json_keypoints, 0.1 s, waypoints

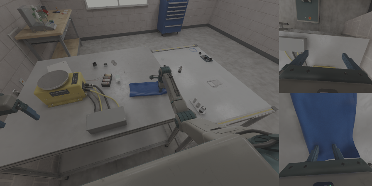R 697 -366 925, 14 -3 -99, 96 -22 14, 43. L 450 379 1220, 0 0 -100, 0 100 0, 110. Camera 128 -20 1621, 62 -18 -76, -28 -96 0
{"right": {"points": [680.4, -362.9, 1044.0, 666.7, -359.4, 920.7, 727.8, -373.5, 929.8]}, "left": {"points": [449.8, 379.4, 1340.4, 449.7, 444.3, 1220.3, 449.7, 314.3, 1220.4]}}

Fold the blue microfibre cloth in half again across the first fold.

{"right": {"points": [700.8, -368.4, 1040.2, 670.7, -360.9, 916.5, 754.2, -380.2, 925.0]}, "left": {"points": [450.5, 379.2, 1340.3, 450.4, 444.2, 1220.3, 450.4, 314.2, 1220.3]}}
